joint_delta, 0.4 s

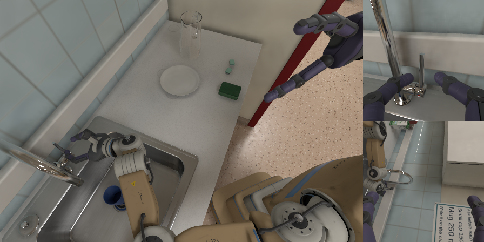R joints 131 -10 -65 69 -33 13 119, 261 274 1428, 0 99 -16, 0 16 99, 126, tips 0 -74 146, 0 74 147. L joints 65 80 -65 87 -24 -65 -158, 479 758 1057, 48 84 -26, 87 -49 0, 29, tips 0 24 146, 0 -22 146. Torso joints 468. Camera 124 495 1636, 46 -17 -87, -37 -93 -1

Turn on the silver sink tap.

Rt500500500i500500500 L509484484442548539454500t500500500i500500500
